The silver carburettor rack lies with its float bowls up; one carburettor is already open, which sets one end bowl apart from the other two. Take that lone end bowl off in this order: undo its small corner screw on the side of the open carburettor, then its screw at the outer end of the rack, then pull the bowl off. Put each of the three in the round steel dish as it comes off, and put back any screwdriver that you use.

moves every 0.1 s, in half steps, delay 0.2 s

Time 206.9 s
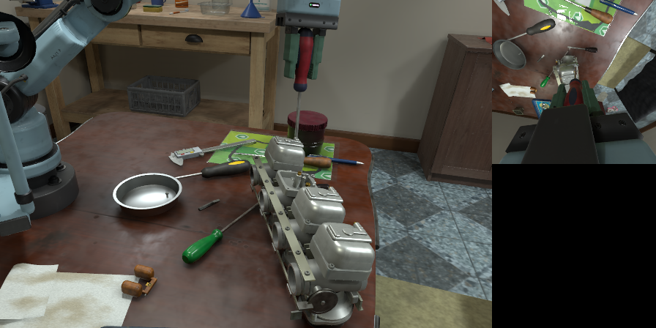C528 R524546414496599484599507512031

R501500502499620481500
R501500502499620481500
R501500502499620481500
R501500502499620481500
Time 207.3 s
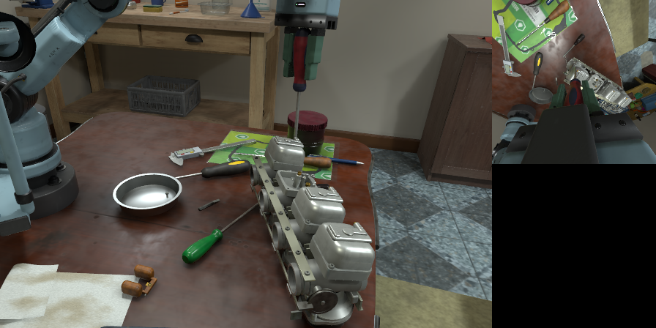C528 R524546414496599487574494433031

R503500501499622481500
R503498501499620481500
R503498501498620479500
R503500501498622479500
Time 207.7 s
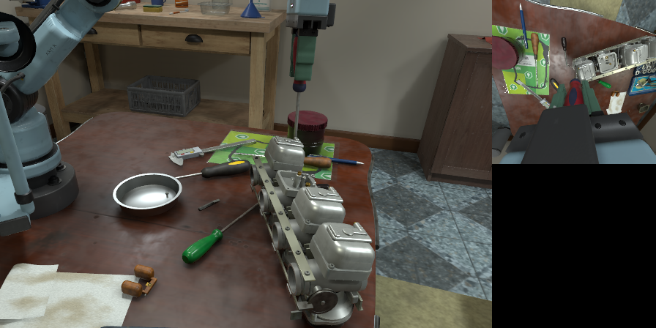C528 R524546415499599488497488401031

R502500499499622481500
R502500499499620481500
R502498499499620481500
R502498499498620479500
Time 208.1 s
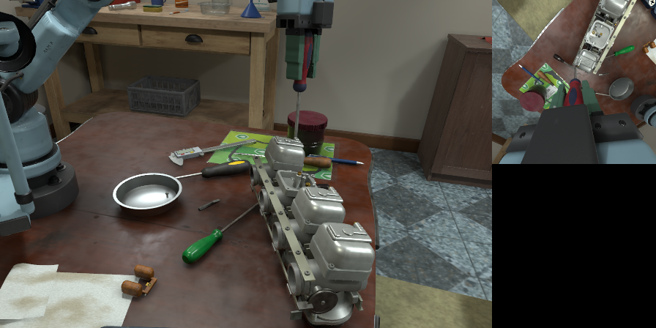C528 R525546415501599487422493438031

R501498497498622479500
R499500498499620481500
R499500498500612483500
R499500498499574487500
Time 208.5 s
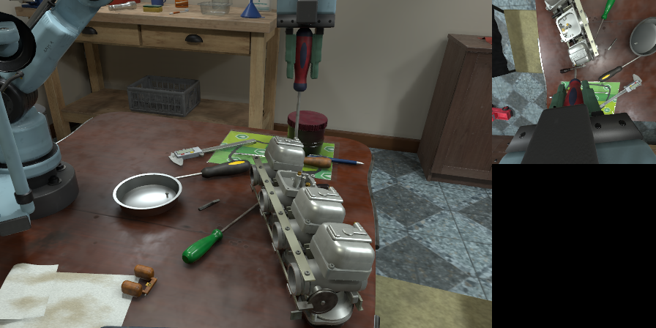C528 R525546415502599484402506519031

hold
hold
R500498500500500500500
hold
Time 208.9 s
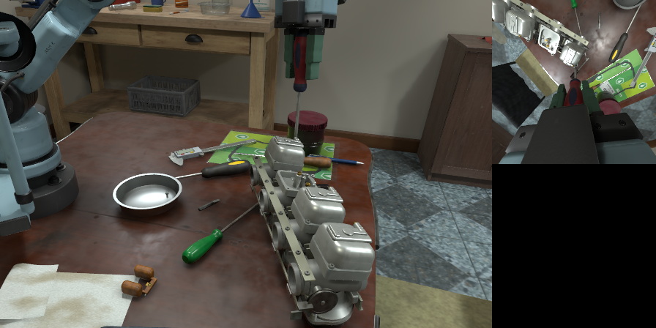C528 R525546414502598482426513566031

hold
R499508498500502500500
R497514499499496503500
R498510501499454509500
R499504503502410514500
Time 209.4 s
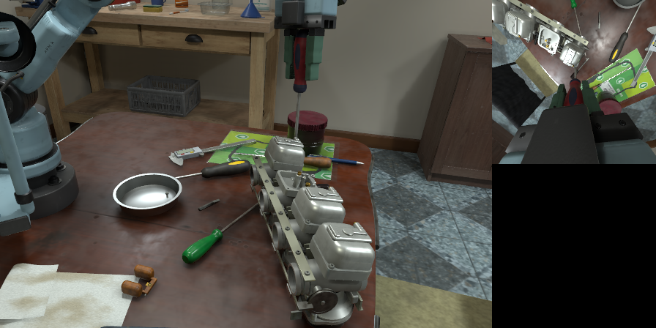C528 R525547414502598482426513566031

R501504502504386520500
R501504502502380521500
R499504503502380521500
R498504501502378521500
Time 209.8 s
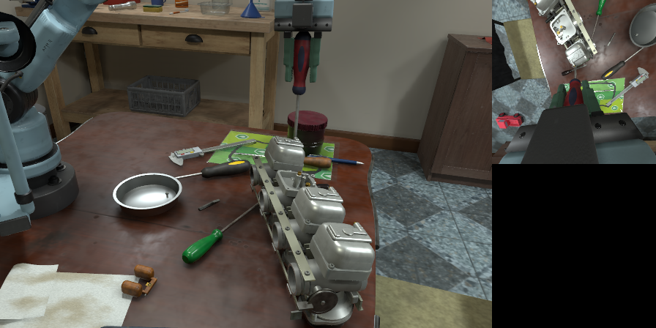C528 R525548414502599484401504510031

R498502501502378521500
R498502501502380521500
R497502499502380521500
R497502499502378521500
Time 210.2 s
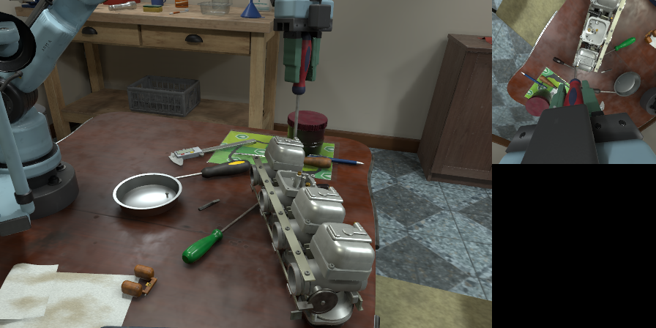C528 R524548415501599486427491432031

R497502499502378521500
R497502499502380521500
R497502499502380521500
R497502499502380521500
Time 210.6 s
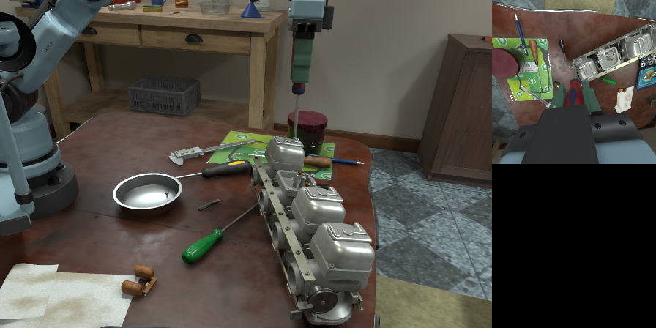C528 R524548415499599488506488401031

R499502498502378521500
R499502498502378521500
R499502498502378521500
R499502498502378521500
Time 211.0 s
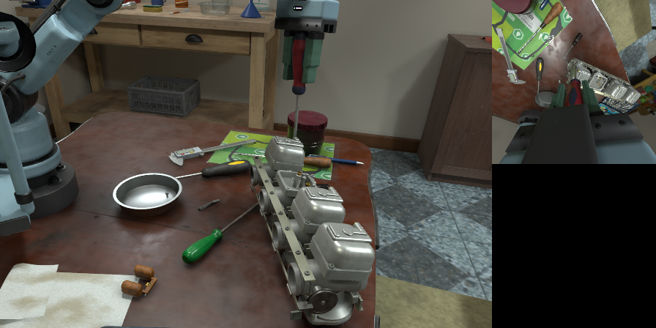C528 R524548414496599487579495439031

R499502498502378521500
R499502498502378521500
R502502499502378521500
R502502499501388519500
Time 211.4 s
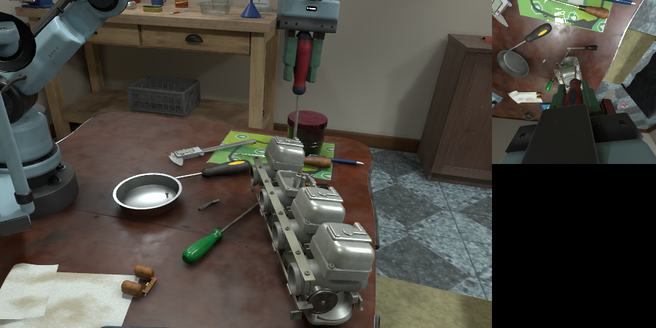C528 R524547414495599483597508521031

R502494499501428513500
R502488499502478504500
R500490500500542494500
R500496500498590486500
